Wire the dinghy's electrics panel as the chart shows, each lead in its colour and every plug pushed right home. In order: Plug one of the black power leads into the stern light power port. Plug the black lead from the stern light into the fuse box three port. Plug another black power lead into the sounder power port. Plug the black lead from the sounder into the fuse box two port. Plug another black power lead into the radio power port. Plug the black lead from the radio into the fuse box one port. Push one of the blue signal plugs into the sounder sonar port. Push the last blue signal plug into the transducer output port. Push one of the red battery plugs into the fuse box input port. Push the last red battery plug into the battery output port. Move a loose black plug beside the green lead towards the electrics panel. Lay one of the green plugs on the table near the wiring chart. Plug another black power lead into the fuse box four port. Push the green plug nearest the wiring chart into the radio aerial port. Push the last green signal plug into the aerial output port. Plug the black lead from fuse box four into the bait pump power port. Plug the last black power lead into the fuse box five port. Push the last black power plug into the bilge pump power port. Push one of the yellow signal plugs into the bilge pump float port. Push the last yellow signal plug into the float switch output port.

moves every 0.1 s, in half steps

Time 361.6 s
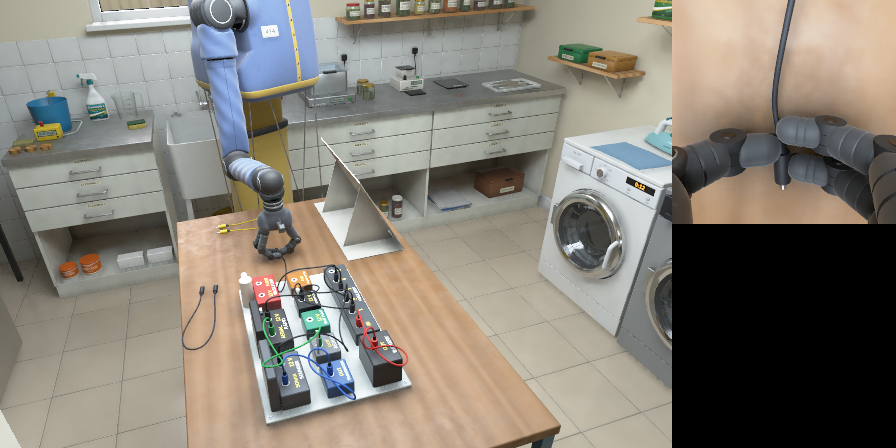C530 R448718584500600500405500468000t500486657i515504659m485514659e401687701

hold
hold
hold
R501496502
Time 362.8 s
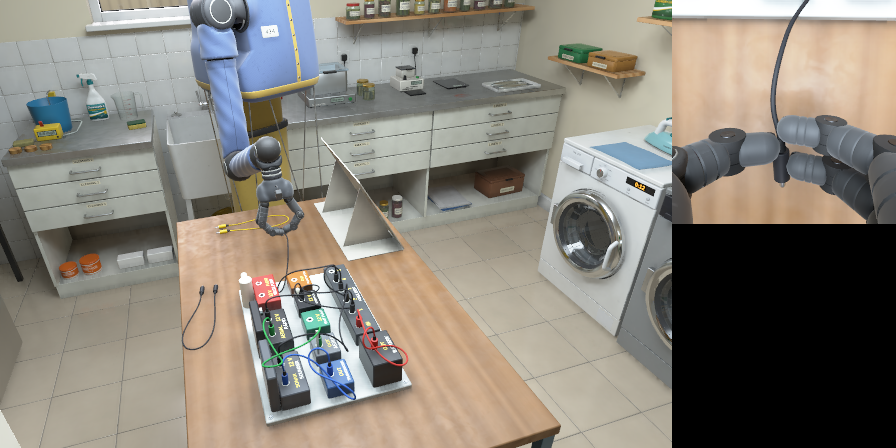C530 R455692578511597477403505476001t500485659i515504660m485513661e402687700

R539408465474498484500t500508496i500494497m500491496e540494491
R545402460472492483500t500509495i500493496
R550398456470490484500t500511494i500492495m500489495
R550400453469490486500t500512493i500491494m500488494
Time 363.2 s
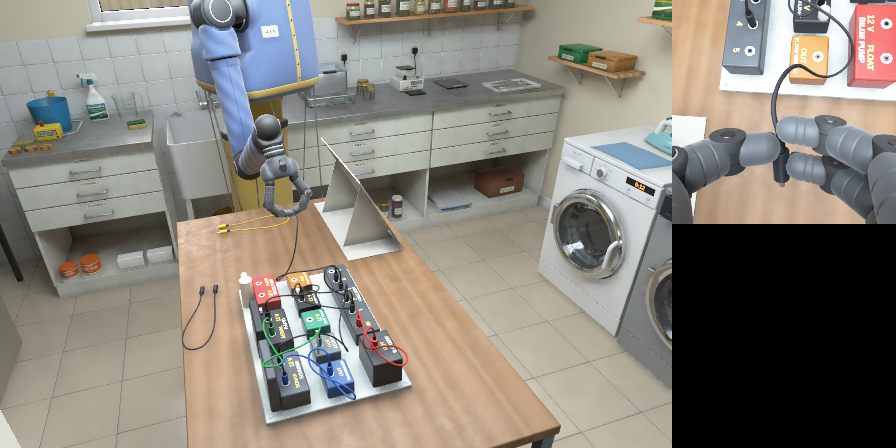C530 R465671567524588459406511469000t500486659i515504660m485513661e412685698

R552402452469490486500t500514492i500490494m500487493
R553406449469492486500i500489493
R558414441468496489500m500487493
R565422433469500491500t500514491
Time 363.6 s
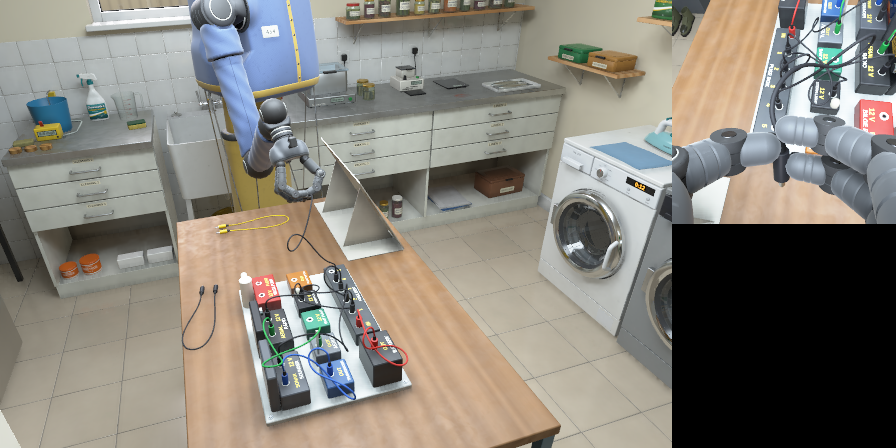C530 R478651554533574442408511462000t500486659i515503660m485512661e422681692

R569434424471504492500
R573444417471506492500
R570456412471508490500e470476430
R566466408469506491500
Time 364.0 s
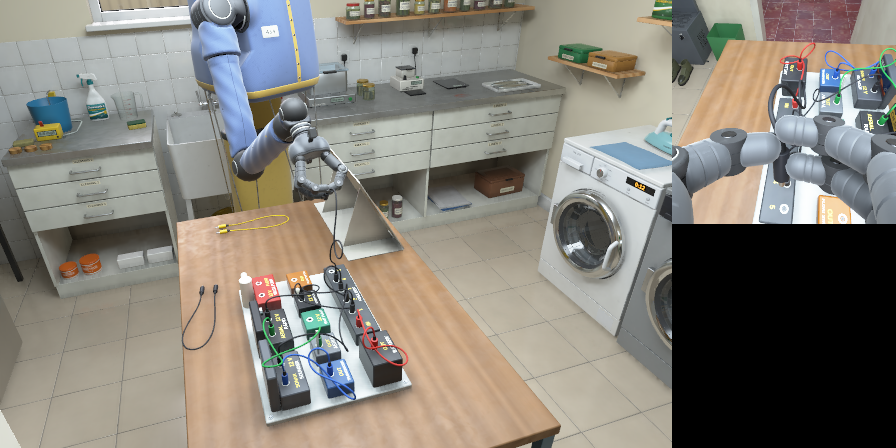C530 R493639533533559426407508465000t500486659i515503660m485512661e416676675

R555482399469504491500
R545500391469502491500e524480472
R529522392470498493500e520486481
R511540395471498492500e506488481
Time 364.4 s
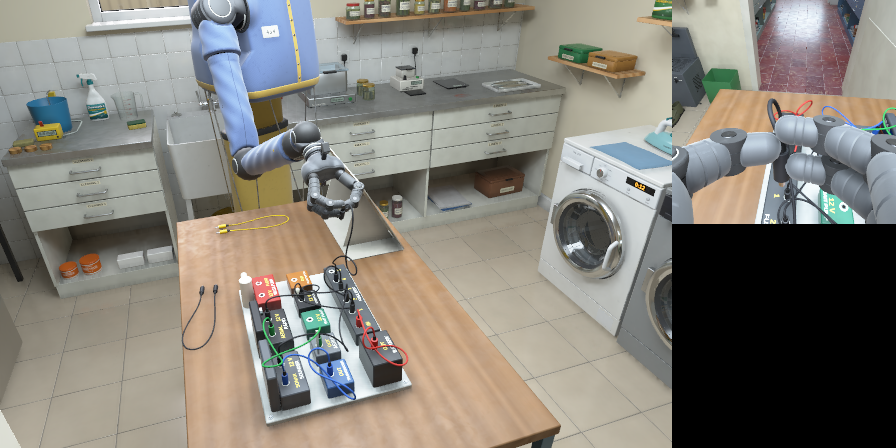C530 R501641508535540415407505464000t500486659i515503660m485512661e418670666

R491554400473498491500e493490481
R472564411478498491500e482494482
R452572439483500493500e474502493
R437576462489502492500e466508503
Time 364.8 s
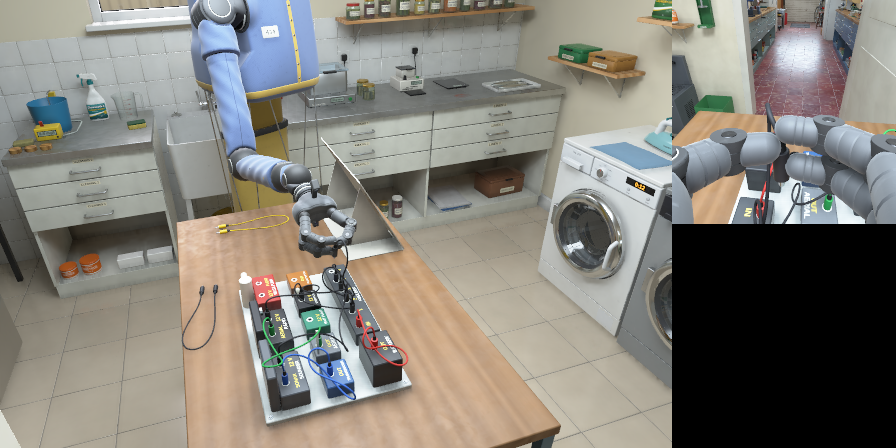C530 R494655490537526411407505463000t500486659i515503659m485512661e415669663

R430580476494502492500e462512510
R431582487495504494500e465514510
R445578498497504495500t500513492i500491495m500488494
R460576504497502495500t500511494i500492496m500489495
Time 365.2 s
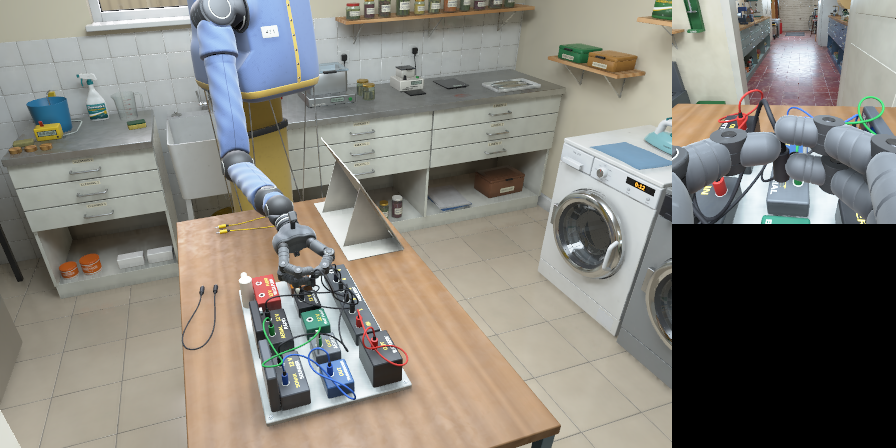C530 R481673487536522409407509465000t500486659i515503660m485512661e408673667

R477566507t500508495i500495497m500492496
R488558508499502498500t500507496m500492497
R495546503i500495497
R498542501
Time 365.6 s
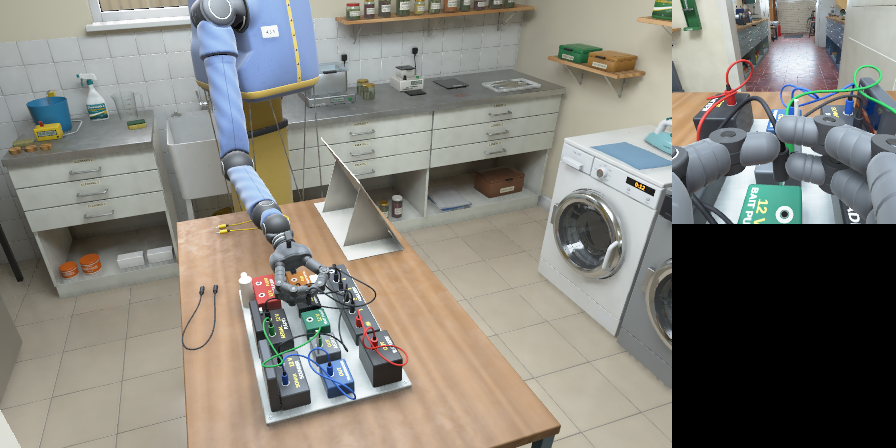C530 R478686488536521409407510466000t500485659i515503660m485512661e407675670

R501536502e499494489
R501532502
R498516501t500509495m500492496
Rt500510494i500493496m500491495
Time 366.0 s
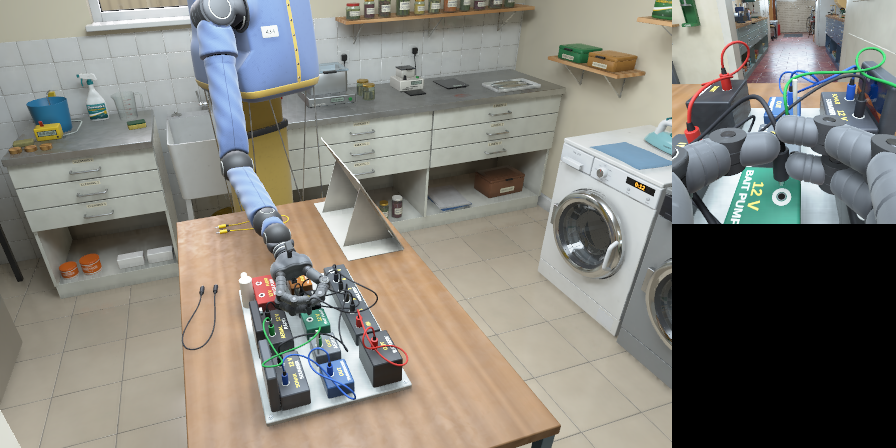C530 R478692487536521409407510466000t500485659i515503660m485512661e406674669

R502496504t500511493i500492495m500489494
R502496504t500513493i500491495m500488494
Rt500514491i500490494m500487493
Rt500515490i500489493
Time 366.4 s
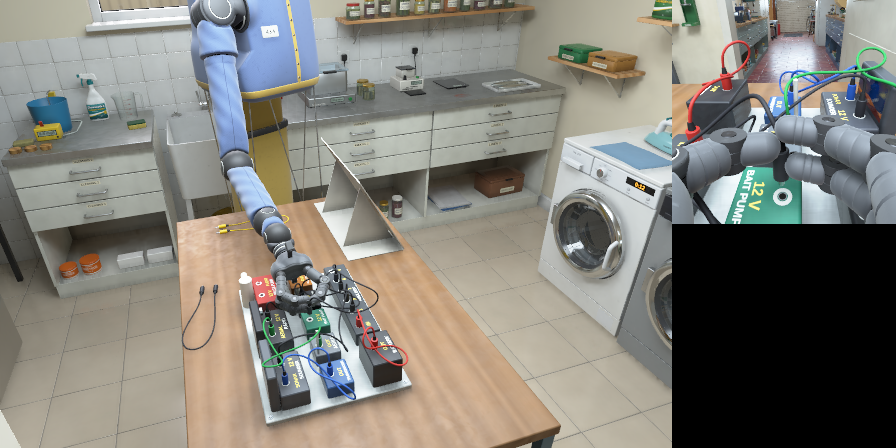C530 R478692487536521409407510466000t500486659i515503660m485512661e407674669

Rm500486492
hold
hold
R501504506496500500500m500486493
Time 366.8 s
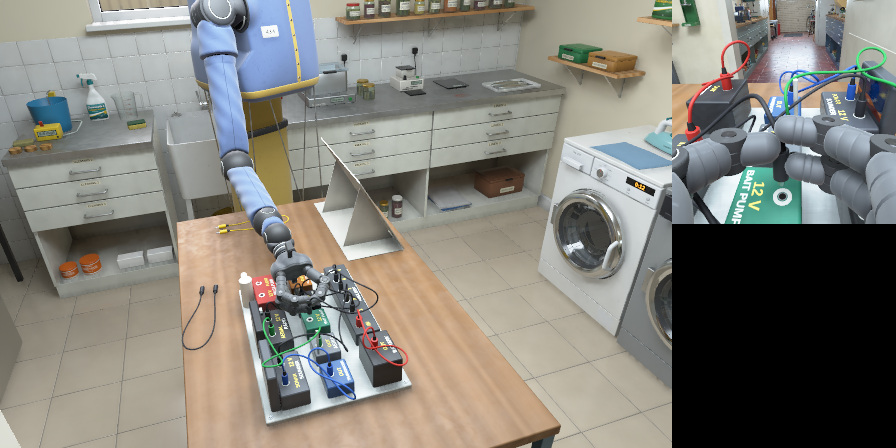C530 R478692487536521409407510466000t500486659i515502660m485512661e407674669

R500514509492500502500
R500516504
R502510499
R503504501
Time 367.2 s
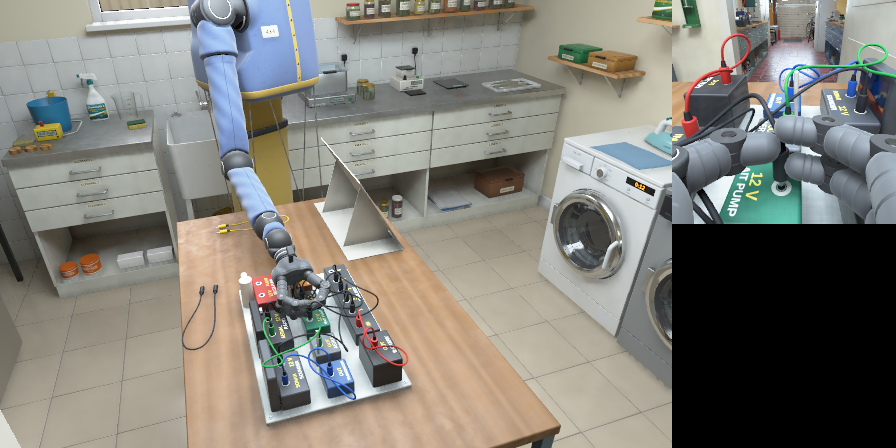C530 R478695487536518408407508465000t500486659i515502660m485512661e407674669

R501504506
R499508507503500501500
R500512504
R500514504503500501500
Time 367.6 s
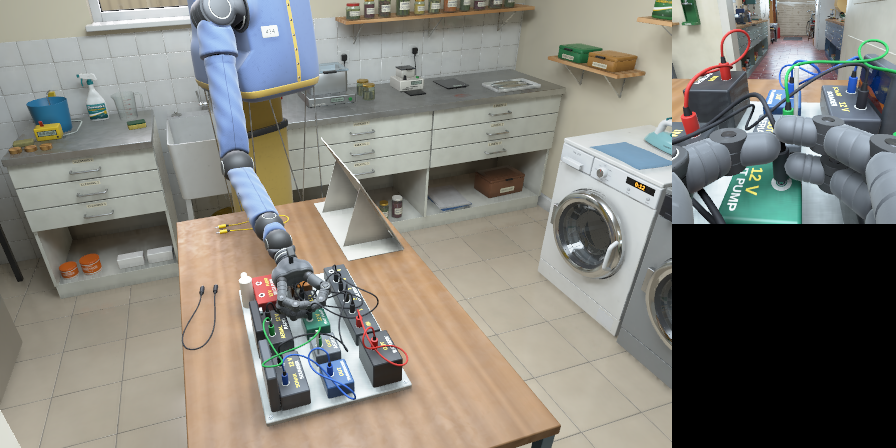C530 R478696488535519408406508465000t500486659i515502660m485512661e407674669

R500516504505500502500
R502516504
R500516504
hold
hold
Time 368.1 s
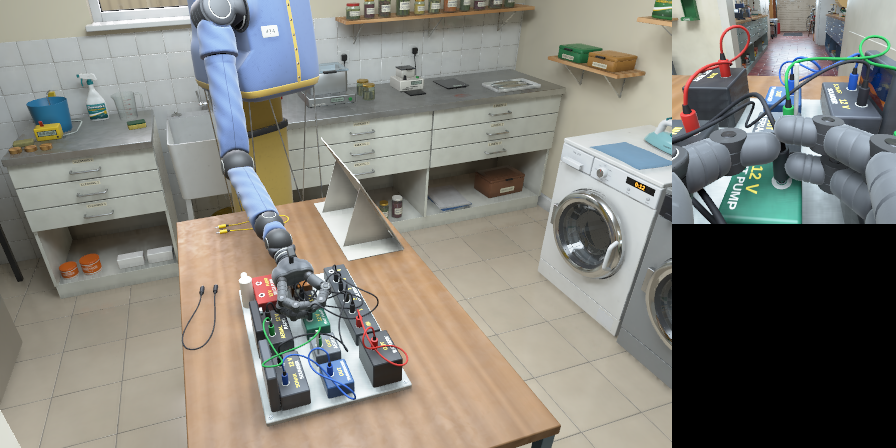C530 R478697488535521409406508466000t500486659i515502660m485512661e407674669

R499520507
R499524507
R499526507
hold
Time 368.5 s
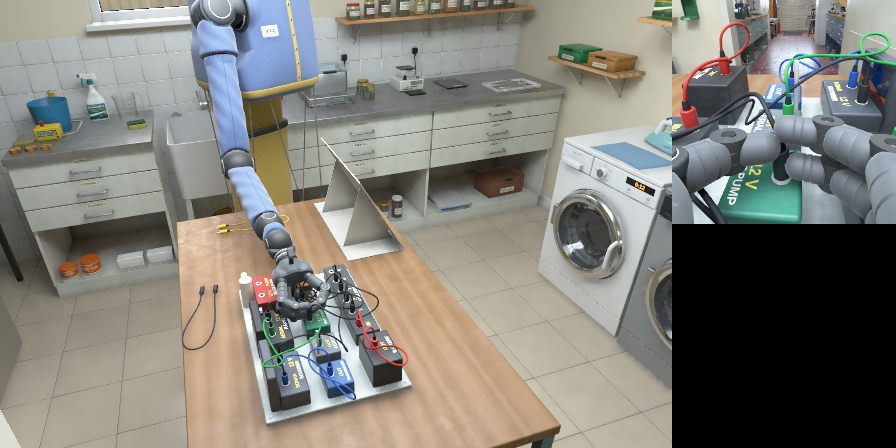C530 R478698488535521409406508466000t500486659i515502660m485512661e407674669

hold
R500518504500500500500
R500516504t500515491i500490494
R500508504t500510493i500496496m500491494
R500502504t500501498i500508499m500500497
R500500504t500494500i500516500m500507499
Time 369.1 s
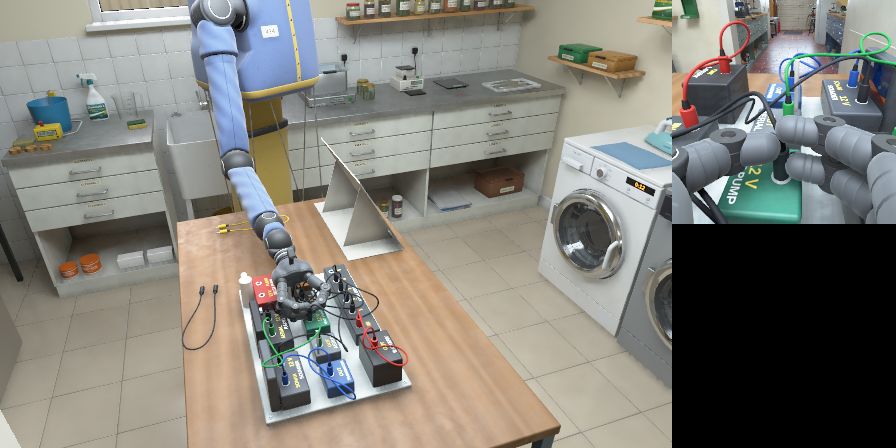C530 R478698488535522409406508465001t500485659i515504659m485512661e407674669

R499498507t500493501i500516501m500507500
R493488517t500493501i500513501m500507500
R489472528t500495500i500505501m500506500
R487450533t500498499e478512520
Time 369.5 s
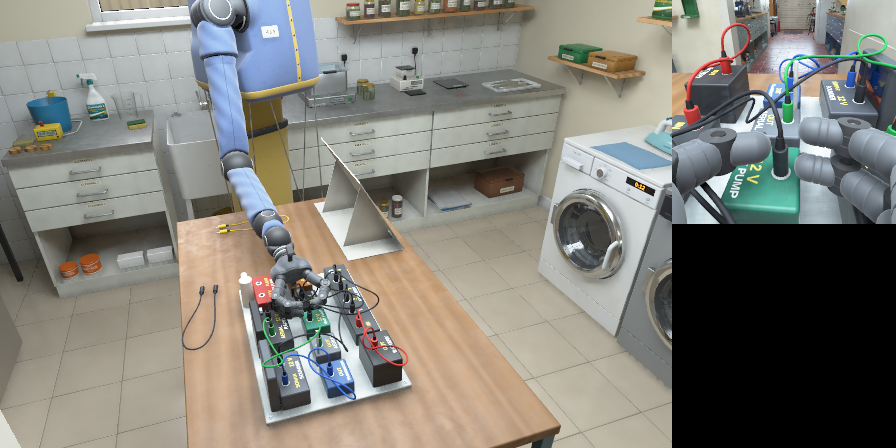C530 R477696491535522409406508466019t500478659i515520660m485520660e405676672

R489432532500500500500t500501499
R486422527505500502500m500499500
R483418524512502501500m500498500
R467416527521504503500
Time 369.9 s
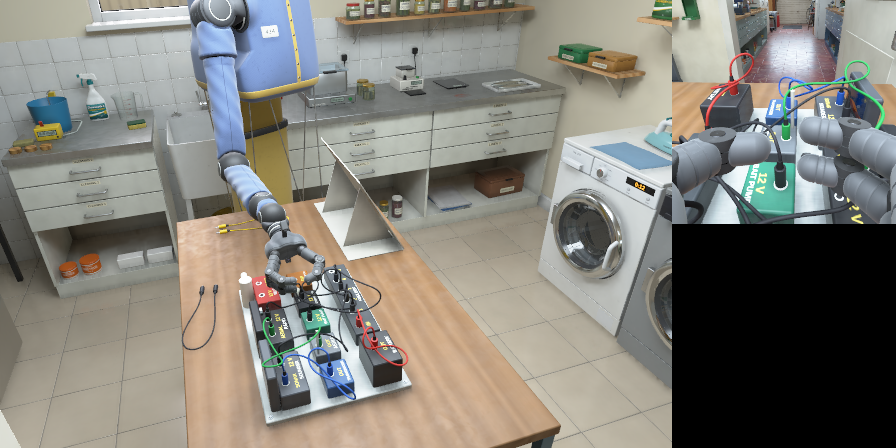C530 R474680497535526410406509467019t500479658i515520660m485521660e402678676

R448420539531506509500e485496487
R424440553540506514500e479494484
R404466563546506517500
R396482569550506520500
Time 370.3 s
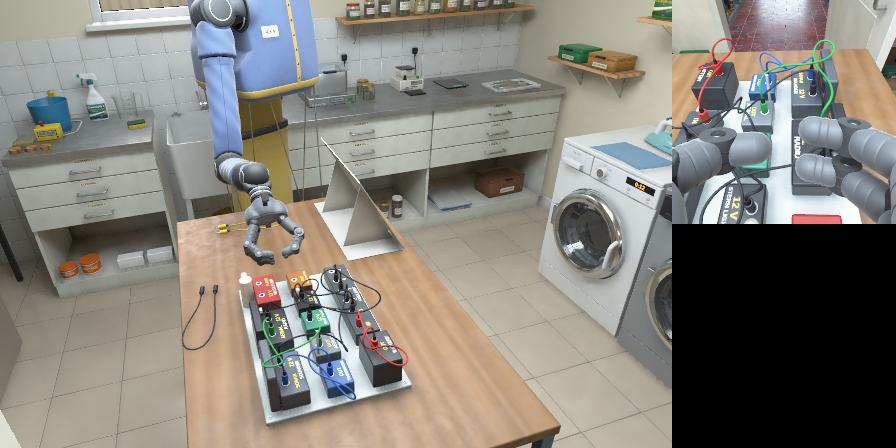C530 R458669508527553420404509473018t500479658i515520660m485520660e398678676

R395490572550508520500
R397504571550508520500
R402520568550508520500
R412534561548506516500
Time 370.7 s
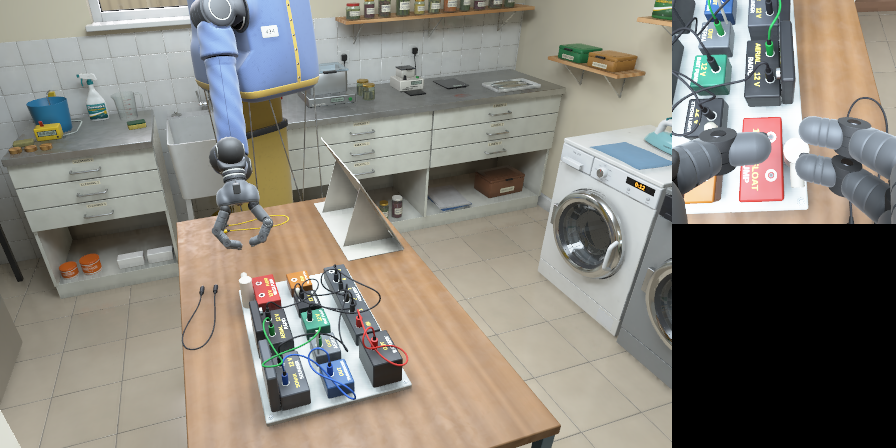C530 R435671524514580442402504481018t500479658i515520660m485520660e405678675

R417548558546506513500
R427560556543506510500
R432568553538506510500
R434572552538506510500e485496487
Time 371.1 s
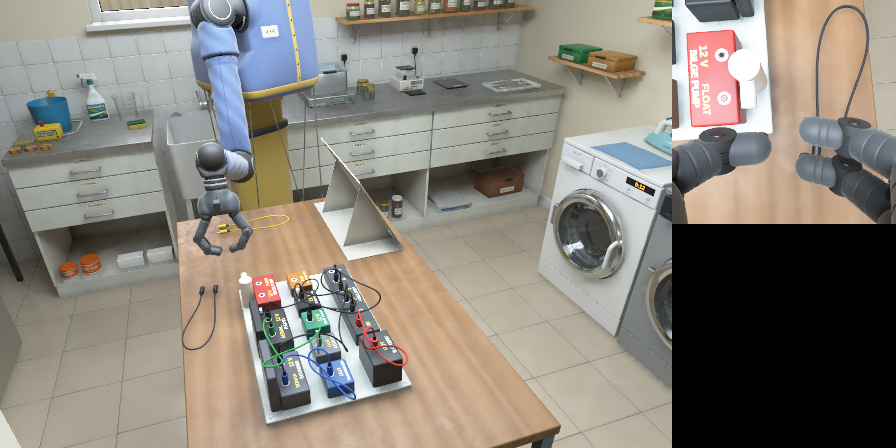C530 R418685536507595469401502486018t500479658i515520660m485520660e407677675

R437570549538506508500
R450558540530504507500
R464542531523502506500
R480522519513502505500
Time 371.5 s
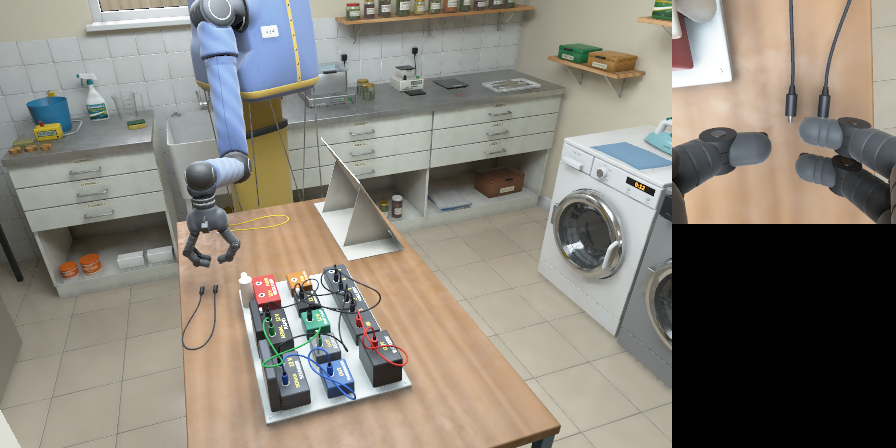C530 R407698546501600490401500489018t500479658i515520660m485520660e404677674

R493504508
hold
hold
R503516487504500500500t500496501i500504500m500504501
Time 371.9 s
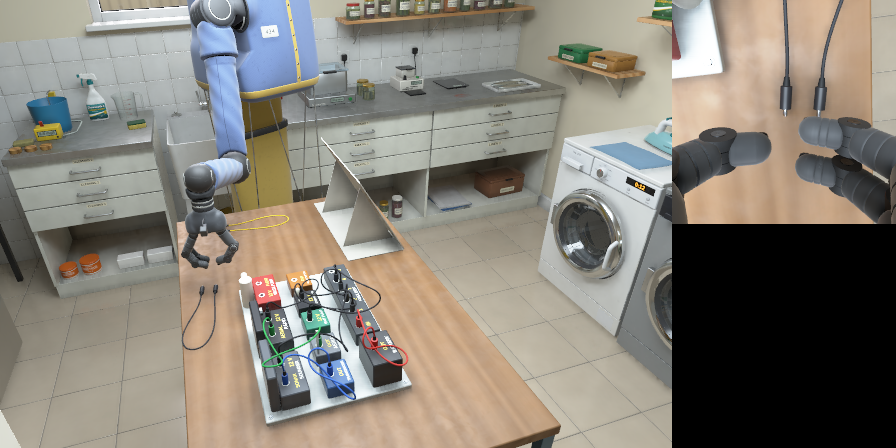C530 R406699546500600492401500489018t500479658i515520660m485520660e403677674

R504534471507500501500m500504501
R506544462507500501500i500503500m500503500
R507546463506500499500
R506538477504500500500
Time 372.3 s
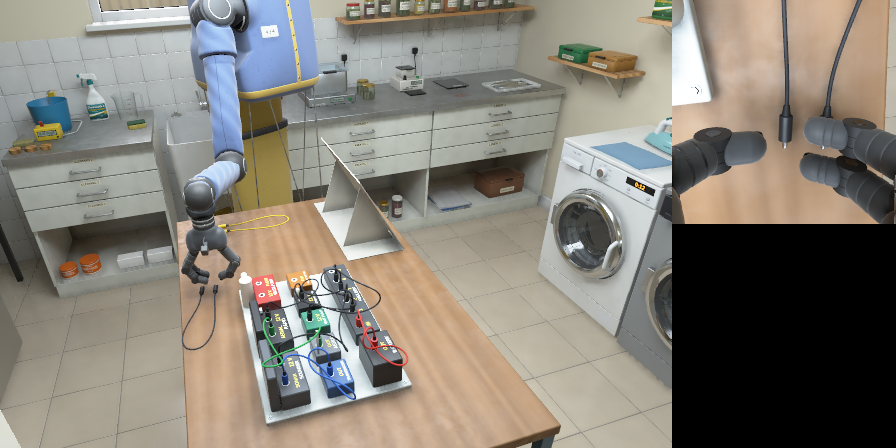C530 R407709539500600499401500489025t500475659i515523660m485523660e401673666

R504524489
R502516499
R501514502
R504514503
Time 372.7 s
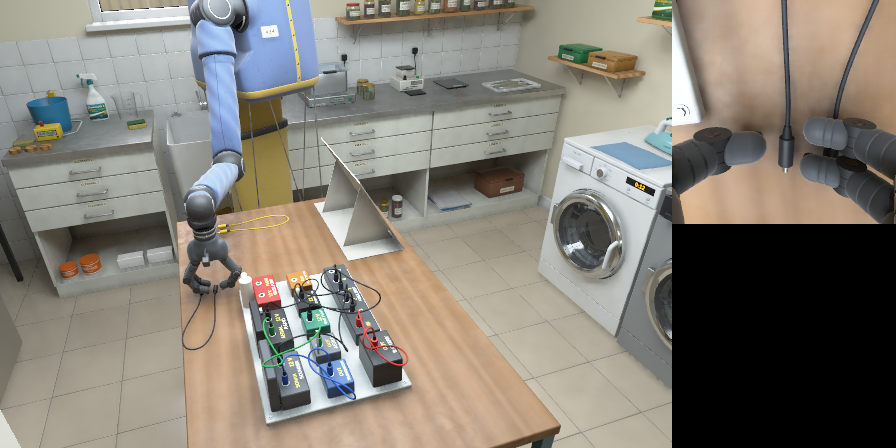C530 R407714537500600500401500489025t500475659i515523660m485523660e400673665

R508512503
R515508504500500500500
R521506506
R518506505
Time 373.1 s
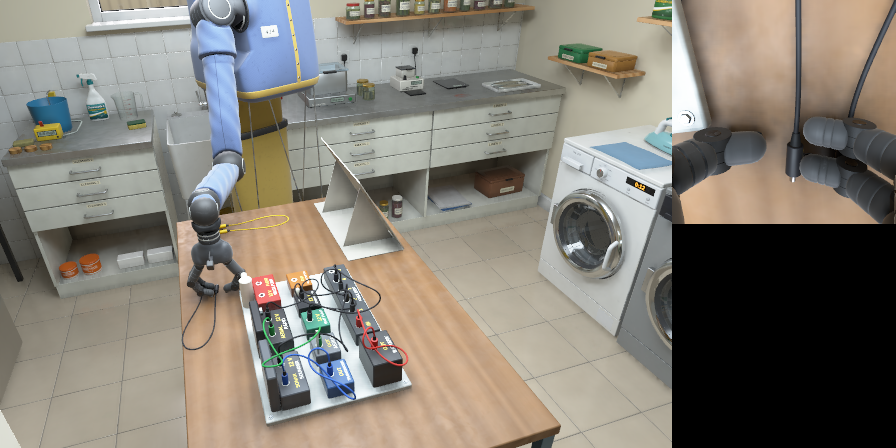C530 R410717537499600500401499490025t500475659i515523660m485523660e400673666

R513510505
Rt500499500
Rm500500501
hold
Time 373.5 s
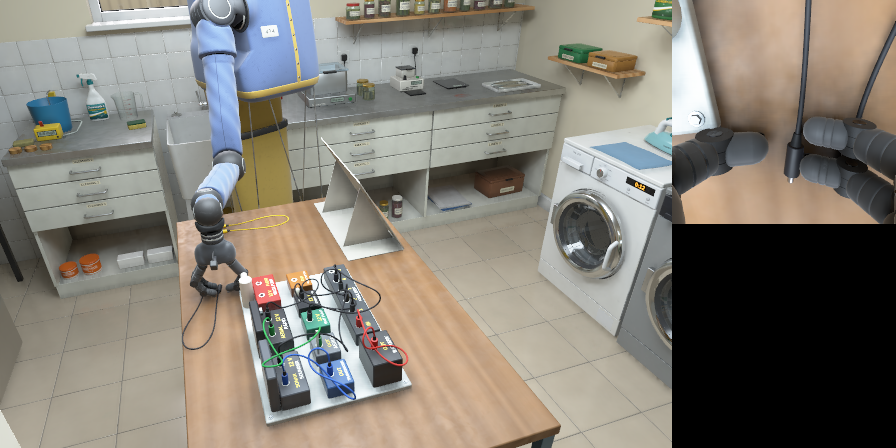C530 R412717537499600500401499489024t500477658i515523660m485523660e400673666

Rt500497501
hold
R504500503
R504492503499498498500t500496502
R502490504499494498500m500500501
R502490504500490500500
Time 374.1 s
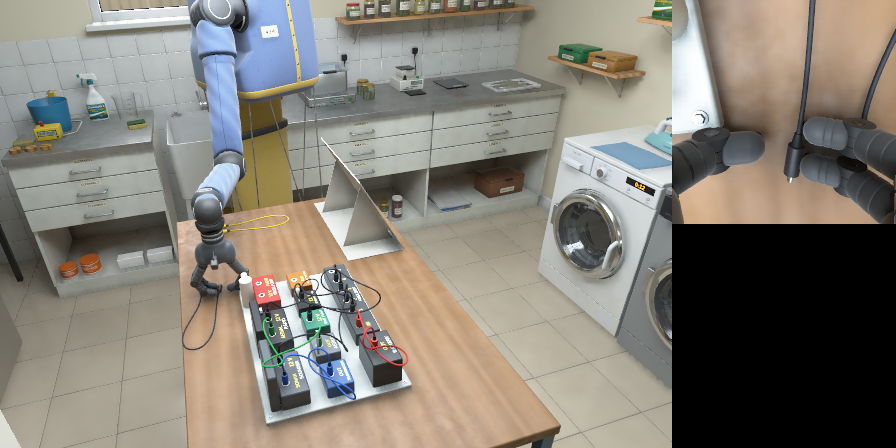C530 R412717537500600499401500487027t500474659i515523660m485524660e401673666

R500492504500486500500t500501500
R500494504500486500500m500500499
R500498504500488500500t500502499
R499502503500488500500
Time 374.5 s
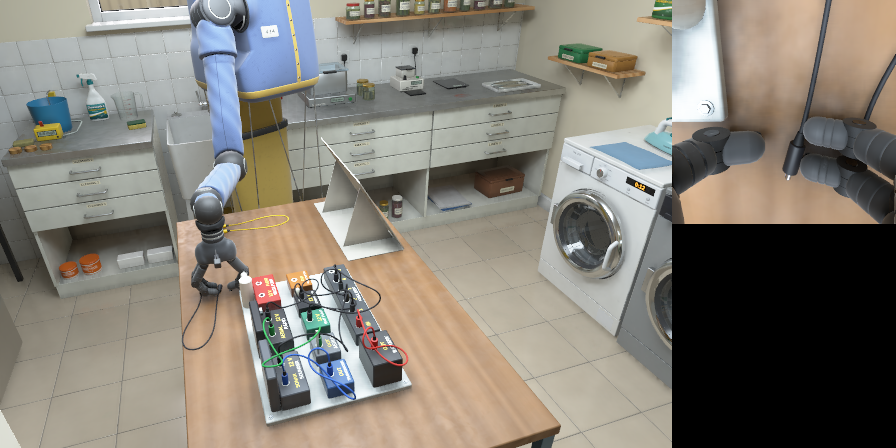C530 R412716537500600500403500477026t500475659i515523660m485523660e402673666

R499508503
R501510502
R502506504
hold
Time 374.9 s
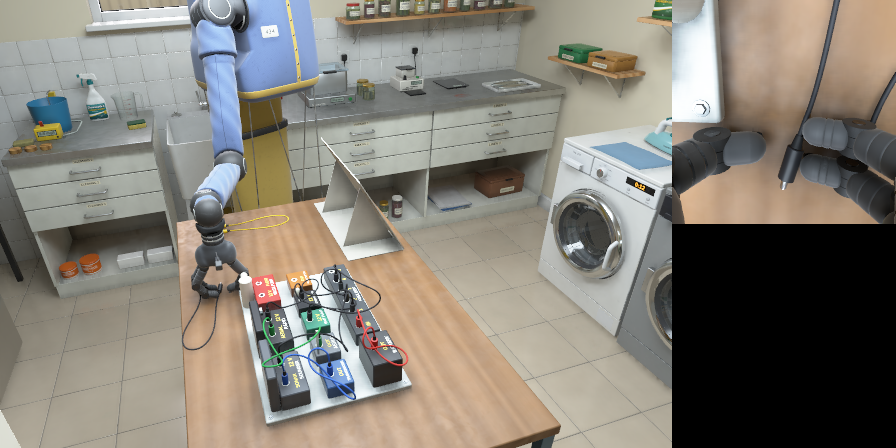C530 R412718537500600499403499474025t500475659i515523659m485523660e401673666

Ri500501501
hold
Rt500504500i500497501m500496500
Rt500505500
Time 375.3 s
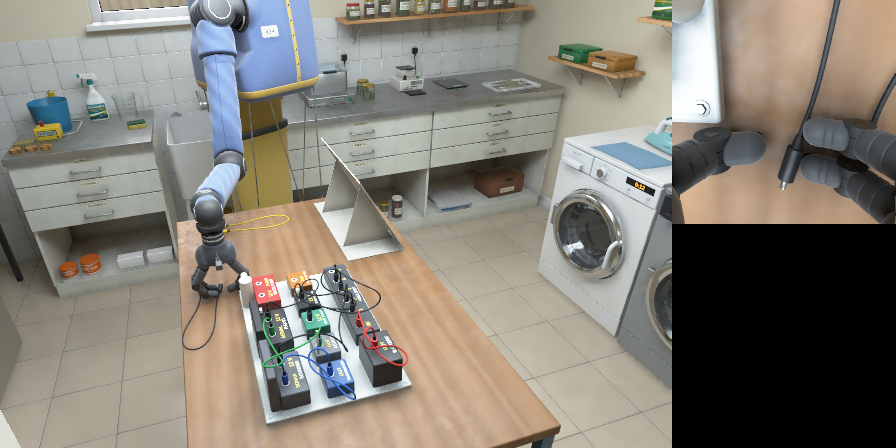C530 R412718537499600499403499474025t500476658i515523659m485523660e401673666

Ri500496501m500496500
Rt500503500i500502501m500495500
Rt500503500
Rm500496500
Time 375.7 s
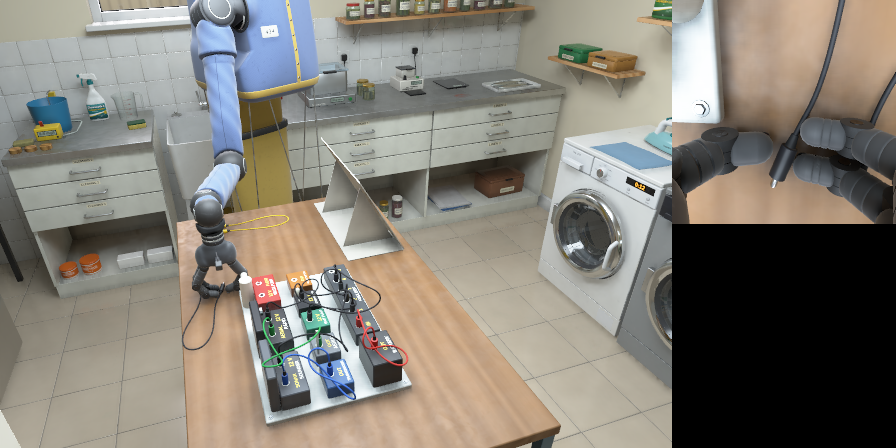C530 R412718537500600499403499474016t500481659i515521658m485517660e401673666

Rt500503500m500495500
Rt500503500
Rt500503500m500495500
Rt500503500m500495500
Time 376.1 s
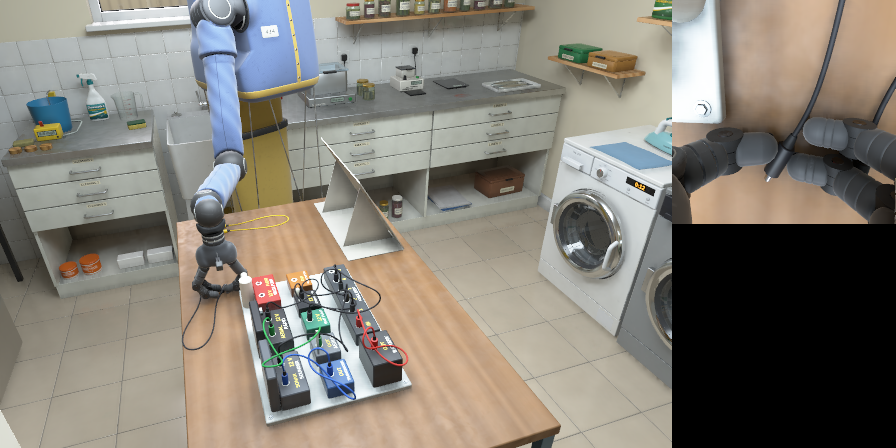C530 R412718537500600499403500474012t500484658i515523660m485513660e401673666

Rt500500499i500498500m500499499
Rt500506496i500493498m500494497
Rt500511493i500489496m500491495
Rt500512493i500489496m500490495
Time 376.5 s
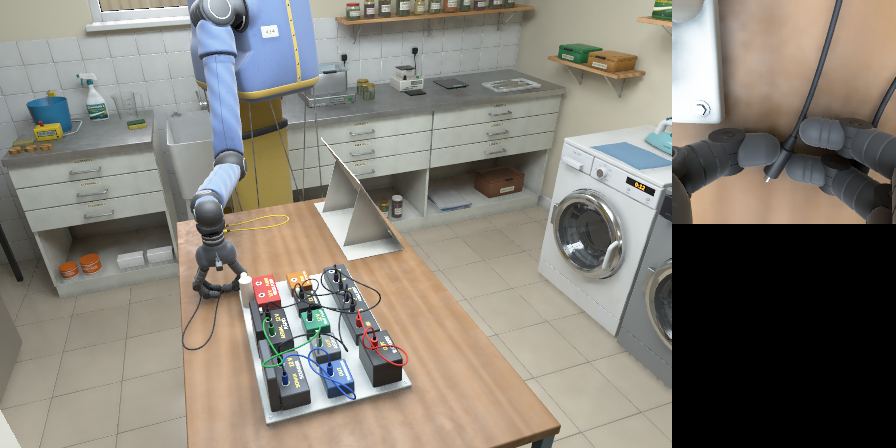C530 R412719537500600500403500474007t500486657i515519659m485512659e401673666

Rt500511494m500489495
Rt500511494i500493497
Rm500488495
Rt500511494
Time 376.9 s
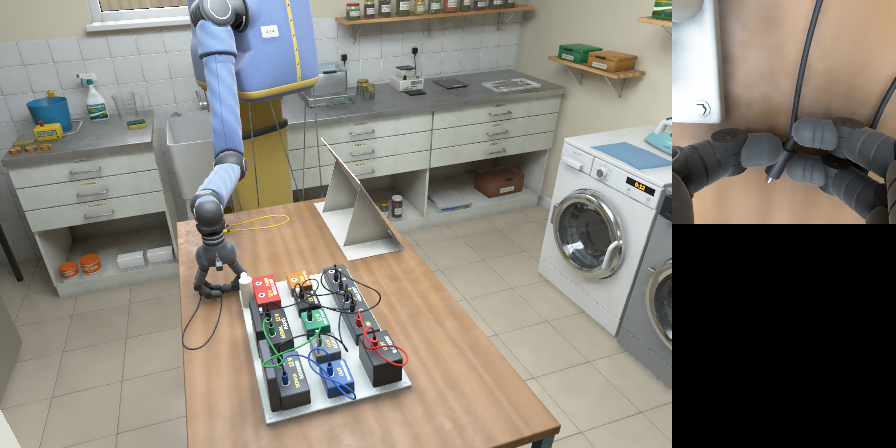C530 R412718537500600500403500474004t500487657i515515658m485512659e401673666

Rt500512493i500494497
hold
hold
hold
